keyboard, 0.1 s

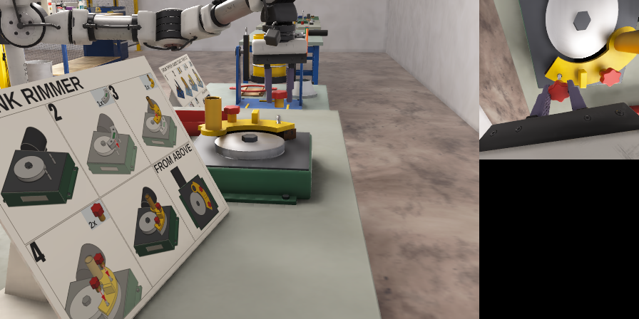R 84 219 1122, 2 100 0, -100 2 -1, 32. Base. Camera 369, 0 31 95, 100 1 0

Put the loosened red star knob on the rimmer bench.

> d2 f3 w10 e6 l2 x31
